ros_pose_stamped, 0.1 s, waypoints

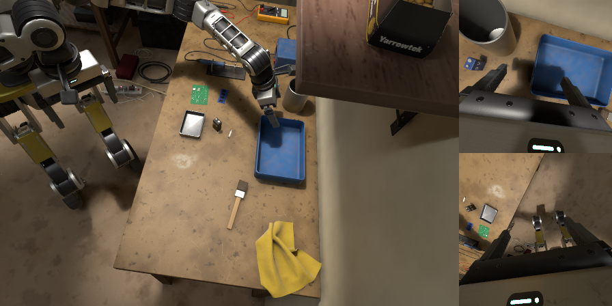R 396 77 298, 0 0 -100, 0 -100 0, 110. L 536 575 87, 33 33 -88, 71 -71 0, 110. Camera 861 50 820, -34 36 -87, 61 79 9
right_pose: {position: {x: 0.3959, y: 0.0774, z: 0.2985}, orientation: {x: 1.000, y: 0.000, z: 0.000, w: 0.000}}
right_gripper: {position: 0.1100}
left_pose: {position: {x: 0.5355, y: 0.5749, z: 0.0868}, orientation: {x: -0.896, y: -0.372, z: -0.224, w: 0.094}}
left_gripper: {position: 0.1100}

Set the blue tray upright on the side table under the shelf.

right_pose: {position: {x: 0.3958, y: 0.0773, z: 0.2986}, orientation: {x: 1.000, y: 0.000, z: 0.000, w: 0.000}}
left_pose: {position: {x: 0.5356, y: 0.5748, z: 0.0848}, orientation: {x: -0.898, y: -0.371, z: -0.221, w: 0.090}}
left_gripper: {position: 0.0700}
